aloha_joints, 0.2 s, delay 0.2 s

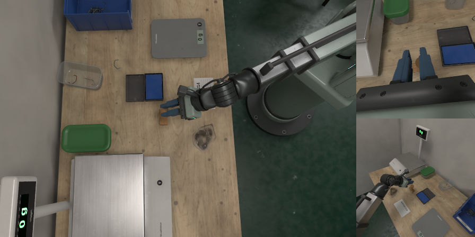R joints -73 104 72 100 -23 -56 -152, 361 753 133, 53 60 -60, 75 -66 0, 18. Camera 186 893 1035, 14 -16 -98, -73 -68 1
[-1.266, 1.818, 0.072, 0.100, -0.403, -0.975, -2.651, 0.19]

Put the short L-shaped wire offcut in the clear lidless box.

[-1.352, 1.809, 0.032, 0.059, -0.408, -0.973, -2.636, 0.19]
